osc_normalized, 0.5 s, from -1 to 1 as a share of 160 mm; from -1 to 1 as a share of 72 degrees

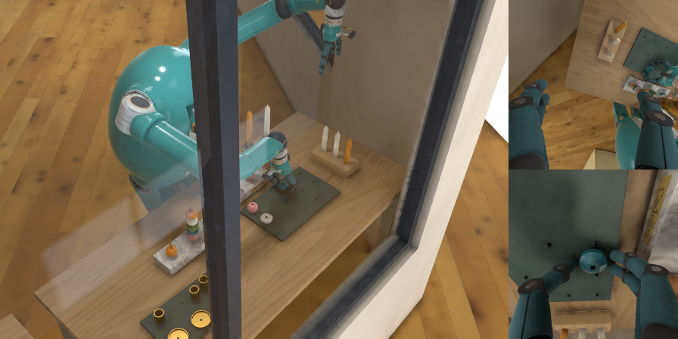R 420 53 35, 6 20 -98, -96 29 0, 48, tips 0 -33 146, 12 32 147, -12 32 147. L 445 367 394, 0 0 -100, 0 -100 0, 126, tips 0 75 145, 12 -74 147, -12 -74 147. Base. Camera 963 -1331 1432, -32 67 -67, 90 44 1

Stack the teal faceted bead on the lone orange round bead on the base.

[-0.002, -0.001, -0.002, 0.000, 0.000, 0.000, 0.40, 0.000, 0.038, 0.000, 0.000, -0.032, 0.000, 0.000, -0.031, 0.000, 0.000, 0.000, 0.000, 0.000, 0.000, 0.000, -1.00, 0.000, 0.000, 0.000, 0.000, 0.000, 0.000, 0.000, 0.000, 0.000, 0.000, 0.000, 0.000]
